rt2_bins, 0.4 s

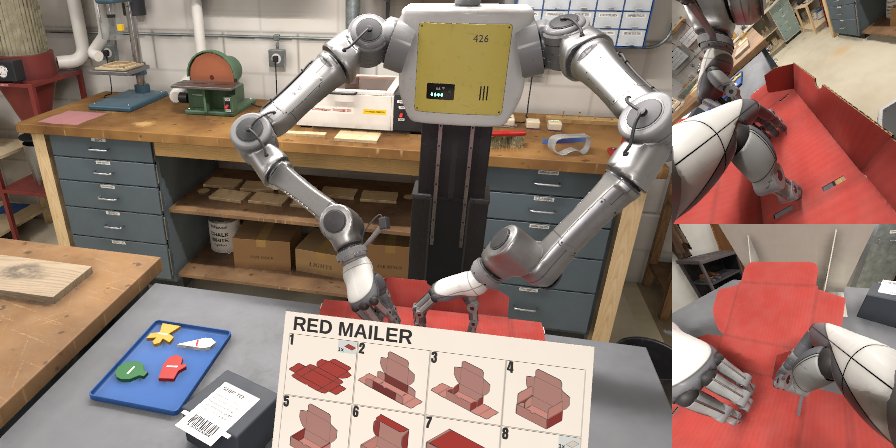R 592 -83 891, -10 57 -81, 99 3 -10, 0, tips 17 42 135, 18 55 135, 7 47 80, -11 44 71. L 533 23 857, 0 -1 -100, -2 100 -1, 86, tips 10 1 133, 25 -101 135, 6 -101 134, -12 -102 131. Base. Camera 1538 18 1568, -88 -21 -43, -23 97 -1

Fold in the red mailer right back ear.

0 121 110 171 119 129 138 255 128 128 128 128 128 128 128 128 128 128 128 128 128 128 128 128 128 128 50 128 128 128 128 128 128 128 128 128 128 128 128 128 128 128
